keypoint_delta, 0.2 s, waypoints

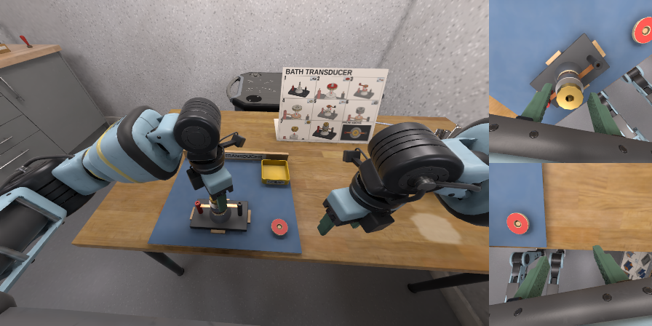R 209 355 149, 0 100 0, 98 0 20, 67. L -70 359 224, 2 100 -3, 53 -3 -85, 55. Base. Camera 476, 0 72 69, 100 0 0

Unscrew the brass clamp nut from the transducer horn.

R500500500 L501500500467499489528499511 B500500500
